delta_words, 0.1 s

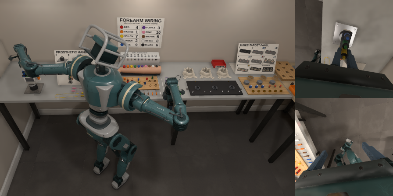R 212 1098 1043, 0 100 0, 15 0 -99, 110. L -881 1127 1377, 0 100 -1, -8 1 100, 17. Base. Camera 2120, 4 71 71, 100 -6 0

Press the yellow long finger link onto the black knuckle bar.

L right 1 down 2 close 17 B500500500
